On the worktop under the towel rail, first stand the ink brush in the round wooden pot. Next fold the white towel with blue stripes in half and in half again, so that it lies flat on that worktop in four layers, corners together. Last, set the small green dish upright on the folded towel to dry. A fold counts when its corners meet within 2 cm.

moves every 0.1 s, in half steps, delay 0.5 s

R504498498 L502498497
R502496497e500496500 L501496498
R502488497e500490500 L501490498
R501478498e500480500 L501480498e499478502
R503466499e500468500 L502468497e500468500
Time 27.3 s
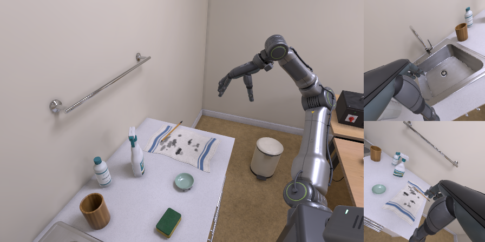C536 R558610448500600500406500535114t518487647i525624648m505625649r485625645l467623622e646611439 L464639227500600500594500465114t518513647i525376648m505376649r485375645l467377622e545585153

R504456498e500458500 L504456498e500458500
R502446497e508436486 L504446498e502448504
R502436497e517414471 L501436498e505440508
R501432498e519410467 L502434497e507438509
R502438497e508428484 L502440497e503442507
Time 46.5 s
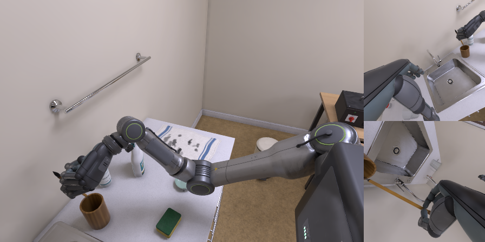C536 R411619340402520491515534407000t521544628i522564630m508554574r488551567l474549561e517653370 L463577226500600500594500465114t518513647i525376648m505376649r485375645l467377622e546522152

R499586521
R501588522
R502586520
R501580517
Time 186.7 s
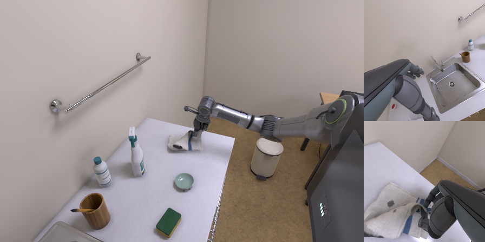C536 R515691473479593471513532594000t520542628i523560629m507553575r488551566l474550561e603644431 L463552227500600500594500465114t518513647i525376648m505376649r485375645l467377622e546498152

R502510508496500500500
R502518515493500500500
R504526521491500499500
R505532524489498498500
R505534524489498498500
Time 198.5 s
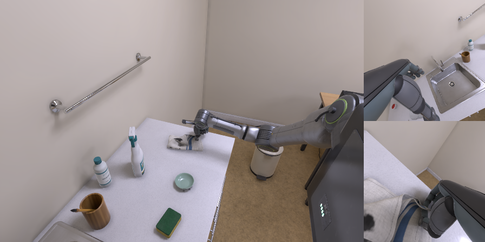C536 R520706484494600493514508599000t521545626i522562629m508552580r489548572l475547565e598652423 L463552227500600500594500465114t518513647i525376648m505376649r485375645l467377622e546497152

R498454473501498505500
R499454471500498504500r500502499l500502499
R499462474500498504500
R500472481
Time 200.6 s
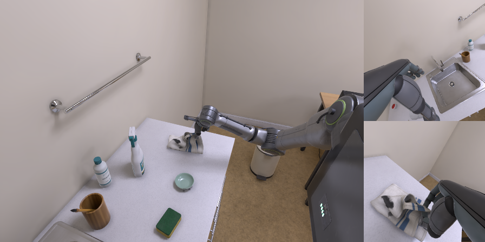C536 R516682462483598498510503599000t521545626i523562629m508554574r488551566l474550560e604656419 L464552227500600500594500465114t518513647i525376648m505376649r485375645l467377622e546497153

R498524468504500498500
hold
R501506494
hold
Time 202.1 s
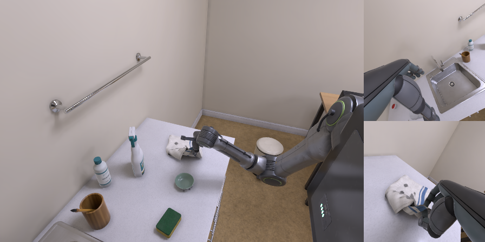C536 R513687439483598507508495599000t521545626i523562629m508554574r488551566l474550560e597671392 L463552226500600500594500465114t518513647i525376648m505376649r485375645l467377622e546497153

R511506556485500502500
R513510568477502503500
R513518575473504502500
R514524574469506500500
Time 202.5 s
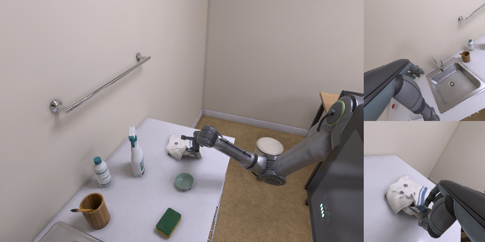C536 R513687440483598506508495600000t521545626i523562629m508554574r488551566l474550560e597671393 L463552226500600500594500465114t518513647i525376648m505376649r485375645l467377622e546497153

R515532569469506500500
R513532561471504501500
R510532550474502501500
R508524537481502500500
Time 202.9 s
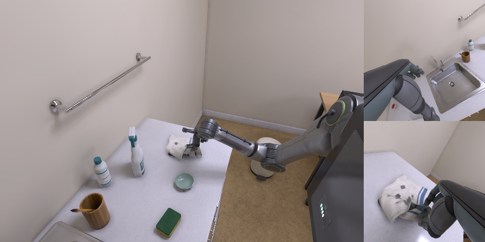C536 R514689449482598496509505599000t521545626i523562629m508554574r488551566l474550560e601665406 L463552226500600500594500465114t518513647i525376648m505376649r485375645l467377622e545497152

R506516525487502499500
R506508513
hold
hold
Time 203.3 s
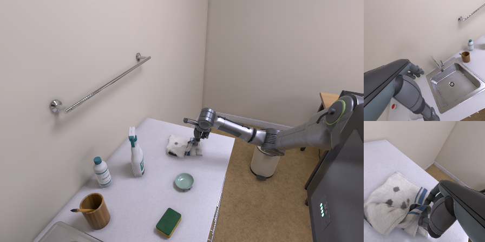C536 R516694459482597481512521597000t521545626i523562629m508554574r488551566l474550560e604655420 L463552227500600500594500465114t518513647i525376648m505376649r485375645l467377622e545498152

hold
hold
hold
R499498497
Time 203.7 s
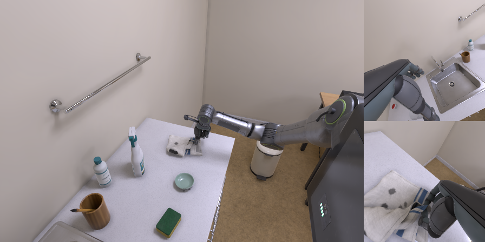C536 R517698464482594471513531594000t521545626i523562629m508554574r488551566l474550560e604651425 L463552227500600500594500465114t518513647i525376648m505376649r485375645l467377622e546497152

hold
R499498497
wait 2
R502500504497500501500
R503504511495500501500
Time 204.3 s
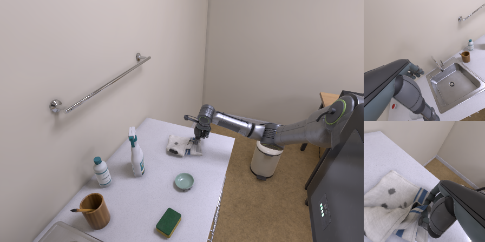C536 R517698464482594472513531594000t521545626i523562629m508554574r488551566l474550560e604651425 L463552227500600500594500465114t518513647i525376648m505376649r485375645l467377622e546497153

R506508522492500502500
R507510527489500503500
R508510530489500503500
R507508527490500501500
R506508525492500502500
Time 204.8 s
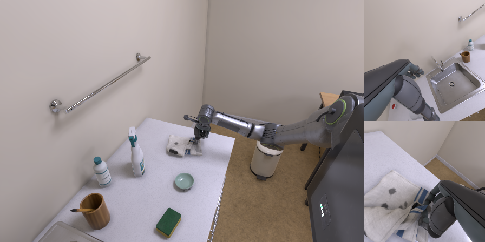C536 R517698464482594471513532594000t521545626i523562629m508554574r488551566l474550560e604651425 L463552227500600500594500465114t518513647i525376648m505376649r485375645l467377622e546497152

R506506522495500501500
R504506516495500501500
R503504511
R503502507
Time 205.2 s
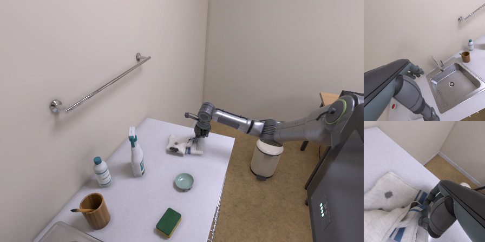C536 R517700469481592465513538592000t521545626i523562629m508554574r488551566l474550560e604648428 L463552227500600500594500465114t518513647i525376648m505376649r485375645l467377622e546497152

hold
hold
hold
hold
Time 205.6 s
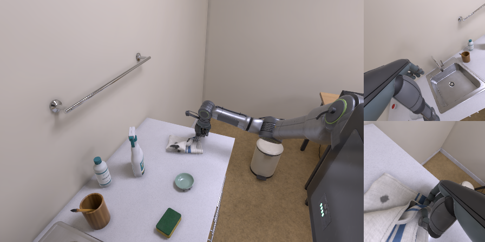C536 R518702473481590461512542590000t521545626i523562629m508554574r488551566l474550560e603645430 L463552227500600500594500465114t518513647i525376648m505376649r485375645l467377622e546497152

hold
Rt500501499i500500498m500499503r500499502l501498502
Rt499490502i498514500m500499504r500499505l501498503
Rt498482502i497523501m500498512r500496508l502496507
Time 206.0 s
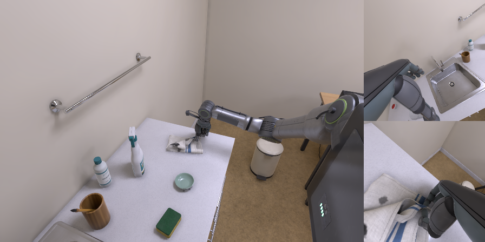C536 R518702473481590460512542590000t521545626i523562629m508554574r488551566l474550560e602645430 L463552227500600500594500465114t518513647i525376648m505376649r485375645l467377622e546497152

Rt499482502i498519501m500499507r500498509l501498508
Rt499489501i498513500m499500507
Rt499494500m499500504r500501504
Rt500497500m500500504r500500502l500500502
Ri500502500
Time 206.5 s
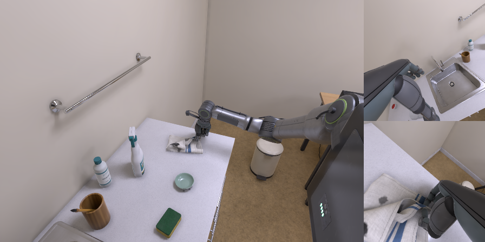C536 R518702473481590461512542590000t521543626i522565628m508553577r488550569l474549562e602645430 L463552227500600500594500465114t518513647i525376648m505376649r485375645l467377622e546497152

Ri500502500
hold
R502498501
R502496501
